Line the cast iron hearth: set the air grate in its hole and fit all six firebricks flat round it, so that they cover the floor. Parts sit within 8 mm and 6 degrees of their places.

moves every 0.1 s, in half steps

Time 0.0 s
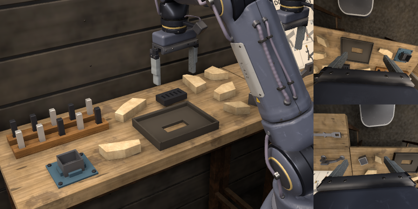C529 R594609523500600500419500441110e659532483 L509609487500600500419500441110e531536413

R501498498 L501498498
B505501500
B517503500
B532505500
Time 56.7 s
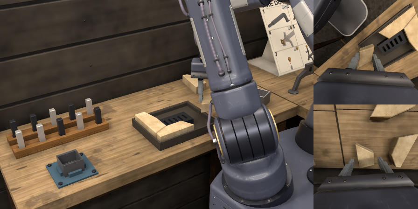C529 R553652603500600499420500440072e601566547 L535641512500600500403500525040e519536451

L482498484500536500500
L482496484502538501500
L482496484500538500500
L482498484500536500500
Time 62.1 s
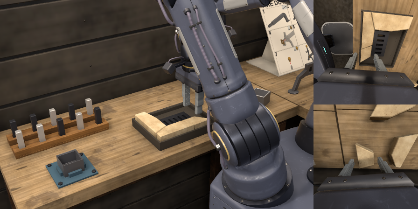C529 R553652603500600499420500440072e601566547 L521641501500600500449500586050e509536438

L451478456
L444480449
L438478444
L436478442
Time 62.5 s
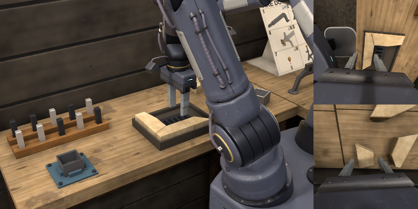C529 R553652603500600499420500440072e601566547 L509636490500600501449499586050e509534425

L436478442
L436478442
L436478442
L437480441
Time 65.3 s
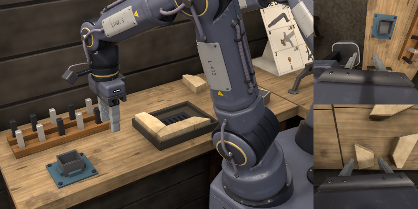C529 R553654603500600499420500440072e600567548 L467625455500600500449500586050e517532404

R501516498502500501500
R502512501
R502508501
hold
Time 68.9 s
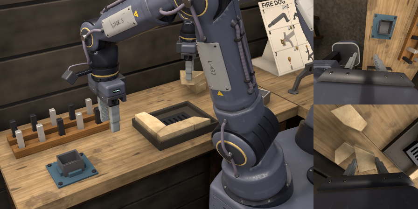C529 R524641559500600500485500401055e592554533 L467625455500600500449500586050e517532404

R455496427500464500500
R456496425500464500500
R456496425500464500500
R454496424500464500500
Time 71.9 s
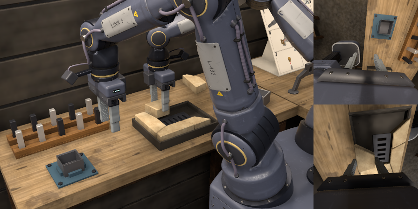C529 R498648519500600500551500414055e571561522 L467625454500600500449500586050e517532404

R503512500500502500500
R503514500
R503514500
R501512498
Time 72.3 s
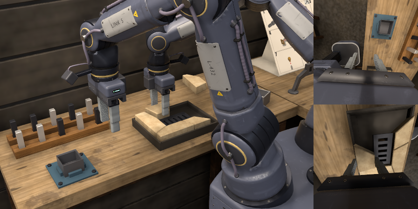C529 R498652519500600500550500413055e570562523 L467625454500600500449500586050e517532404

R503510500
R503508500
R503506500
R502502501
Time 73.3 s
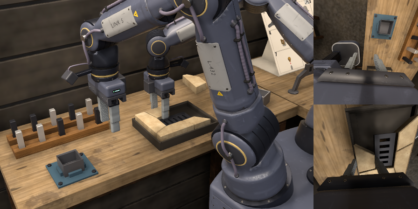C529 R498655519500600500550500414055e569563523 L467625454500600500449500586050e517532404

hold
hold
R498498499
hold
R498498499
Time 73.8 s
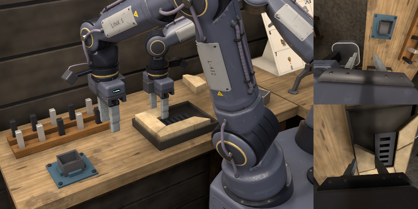C529 R497654519500600499551499414055e569564523 L467625454500600500449500586050e517532404

hold
hold
R498500499502500501515
R498500499502500501510
R500500500499500502500
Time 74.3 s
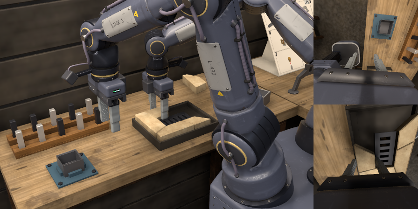C529 R497655518500600500551500414065e568564522 L467625454500600500449500586050e517532404

hold
hold
hold
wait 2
R504492498
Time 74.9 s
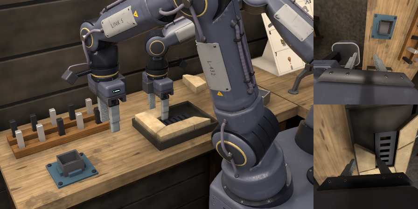C529 R497655518500600499551499414065e568564523 L467625454500600500449500586050e517532404

R504486498
R503482500
R503478500
R503476500
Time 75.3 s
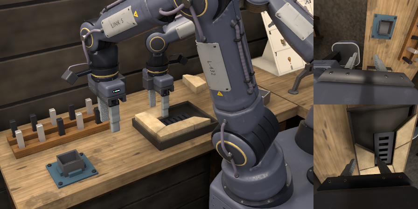C529 R497651518500600499551500414065e570562522 L467625454500600500449500586050e517532404

R506476502
R520482514
R535490527
R553496540
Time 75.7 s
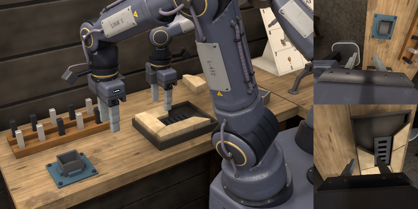C529 R500648521500600499551500414065e573559524 L467625454500600500449500586050e517532404

R567498547500498500505
R572498551
R575496554500500500503e562482529
R574498553
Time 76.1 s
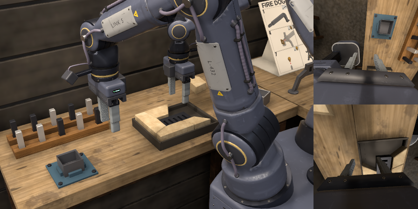C529 R516647533500600499551500414070e586554530 L467625454500600500449500586050e517532404

R575500554
R575500554501500498500
R570500550
R572500551
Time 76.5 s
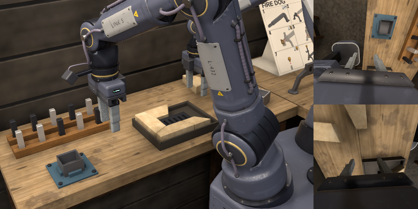C529 R531648544500600500551500414068e599551533 L467625454500600500449500586050e517532404

R576500552500498500503
R578502554
R575504554
R574508553
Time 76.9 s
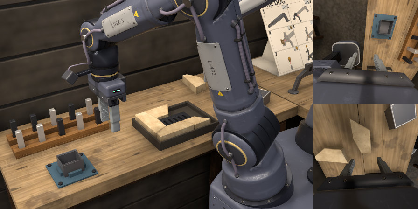C529 R547648556500600500552500415071e612549535 L467625455500600500449500586050e517532404

R569512551
R557512541
R541512530
R522510514
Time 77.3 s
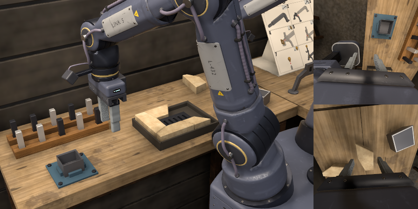C529 R560651565500600500552500414071e619549536 L467625455500600500449500586050e517532404

R510506506
R503502500
hold
hold
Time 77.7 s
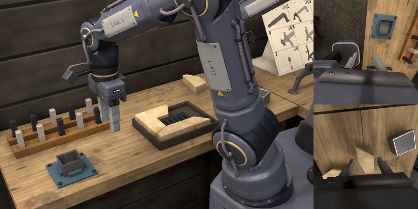C529 R561652566500600500552500414071e619550537 L467625455500600500449500586050e517532404

hold
hold
hold
R500498497
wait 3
R501502498
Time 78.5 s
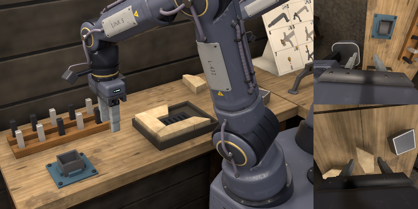C529 R561652566500600500552500414071e619549537 L467625455500600500449500586050e517532404

R498506499
R498512499
R500516497
R501516498
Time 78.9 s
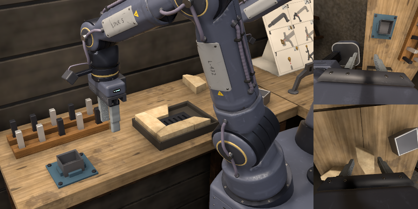C529 R560655566500600500552500414071e618551538 L467625455500600500449500586050e517532404

R501514498
R501512498
R501508498
hold
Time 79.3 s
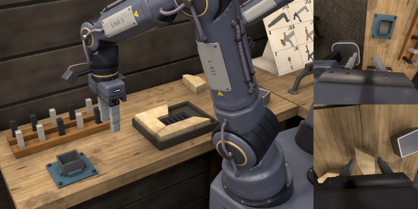C529 R560658566500600500552500414071e617552539 L467625455500600500449500586050e517532404

R501500498
R501498498500500500472
hold
hold
hold
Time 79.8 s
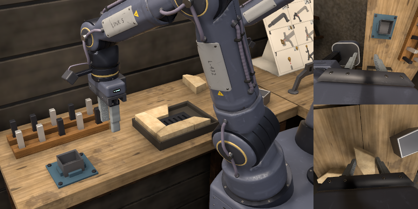C529 R560658566500600500552500414055e617552539 L467625455500600500449500586050e517532404

hold
hold
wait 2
R501492498
R501482498
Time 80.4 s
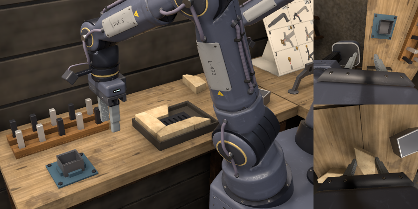C529 R560657565500600500552500414055e617552539 L467625455500600500449500586050e517532404

R501466498
R501456498
R500450497500502500500
R497448495500506500500
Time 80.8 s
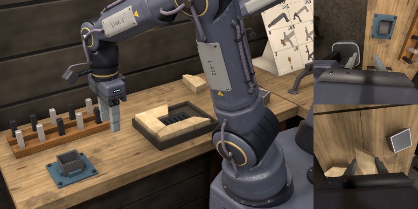C529 R560648565500600500551500414055e619548535 L467625455500600500449500586050e517532404

R494454495500510500500
R494464495500512500500
R492476493500516500500
R489486491500520500500
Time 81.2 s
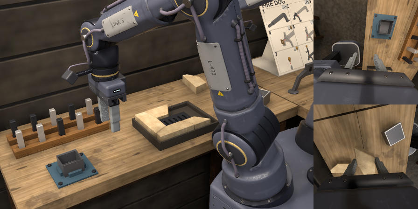C529 R558641564500600500541500409055e620546532 L467625455500600500449500586050e517532404

R486494488500526500500
R486498485500530500500
R485498484500532500500
R482496484502534501500
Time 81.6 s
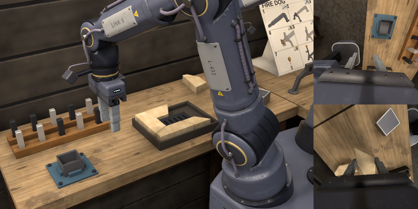C529 R554641561501600500519500402055e617545531 L467625455500600500449500586050e517532404

R482496484502536501500e487500500
R482498482499538502500
R482498482499538502500
R480498483500536500500
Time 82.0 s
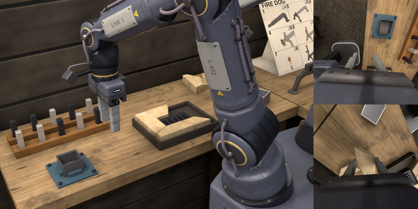C529 R550641557500600500490500401055e614545530 L467625455500600500449500586050e517532404

R480498480500536500500
R482498482500538500500
R483496483500538500500
R482496484500536500500
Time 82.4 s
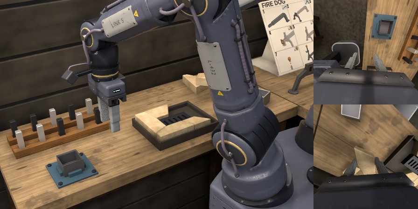C529 R546641554501600500462500408055e609544529 L467625455500600500449500586050e517532404

R480498483500536500500
R480498483502538501500
R480496483502538501500
R483496483499538502500
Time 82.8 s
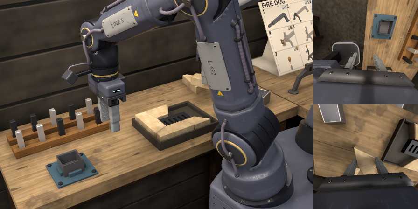C529 R541641550500600500437500422055e605543526 L467625455500600500449500586050e517532404

R483498483499538502500
R482498484500536500500
R480496483500536500500
R480498483502538501500
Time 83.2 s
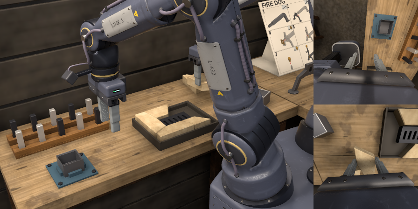C529 R536641547500600500417500444055e601543524 L467625455500600500449500586050e517532404

R482498484502538501500
R480496483500538500500
R480496483500538500500
R482496482500536500500
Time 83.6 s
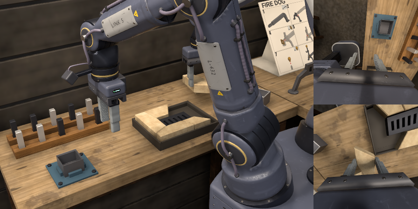C529 R532641543500600500405500470055e596543521 L467625455500600500449500586050e517532404

R482496482502536501500
R480496483502538501500
R482496484499538502500
R482498484499538502500
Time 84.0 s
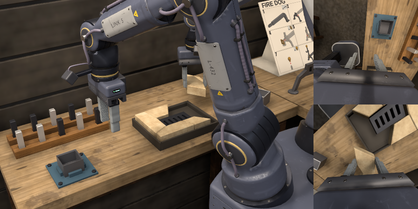C529 R527641539500600500400500499055e592543518 L467625455500600500449500586050e517532404

R483498483500538500500
R482498482500536500500
R480496483500538500500
R482496484502538501500
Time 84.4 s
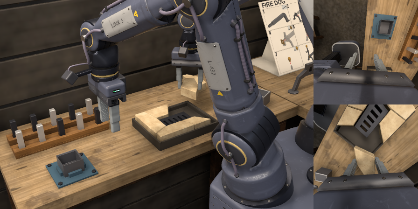C529 R522641536500600500404500528055e587543514 L467625455500600500449500586050e517532404

R482496484502536501500
R480498483500536500500
R483498483500538500500
R483496483500538500500
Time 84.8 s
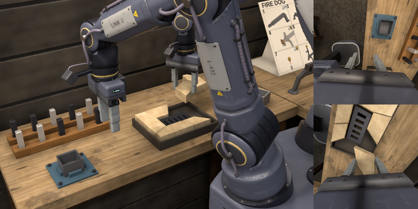C529 R518641532500600500416500554055e583544510 L467625454500600500449500586050e517532404

R483496483500536500500
R482496484502536501500
R485496487502534501500
R485496487500530500500
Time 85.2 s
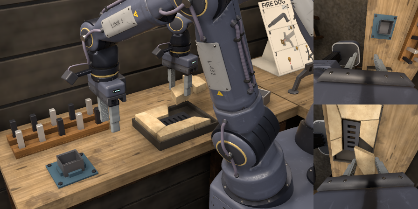C529 R514641529500600500433500574055e579544506 L467625454500600500449500586050e517532404

R486498488500526500500
R492502491500522500500
R494506492500518500500
R495508493500514500500
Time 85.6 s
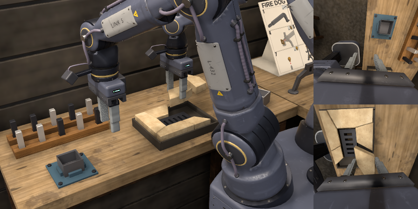C529 R511643527500600500445500584055e576545504 L467625454500600500449500586050e517532404

R497508495502510501500
R500508497502506501500
R501508498
R503508500500502500500
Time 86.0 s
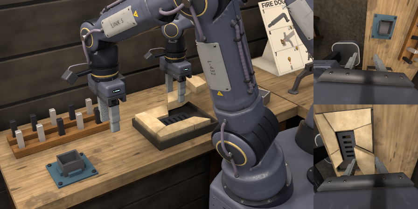C529 R510645527500600501449499586055e575546503 L467625454500600500449500586050e517532404

R503506500
R503504500
hold
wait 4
R504496501
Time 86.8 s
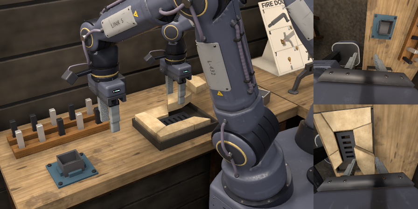C529 R511646527500600501449499586055e574547503 L467625454500600500449500586050e517532404

hold
hold
hold
R503498500
R504498501498500499500e504504511
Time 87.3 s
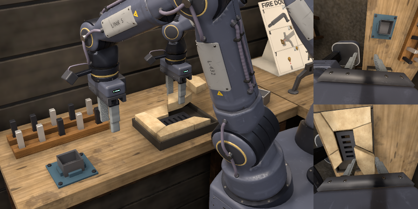C529 R511646527500600500449499586055e574547503 L467625454500600500449500586050e517532404

R507502501
R507504501
R506506500 L503498500
R503508500
